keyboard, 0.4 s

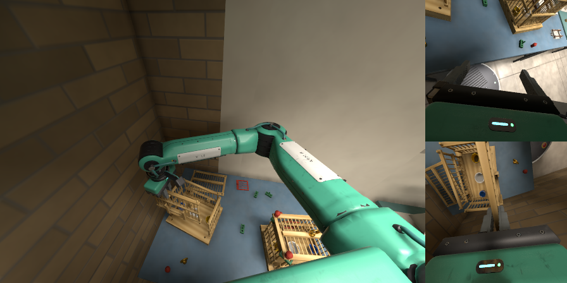R -174 508 291, 0 100 1, -34 1 -94, 11. L -24 723 -28, 60 69 41, 75 -32 -57, 110. Base. Head -10 40. Camera 891, 0 65 76, 100 0 0

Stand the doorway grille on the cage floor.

R> d2 f106 s6 e2 x11
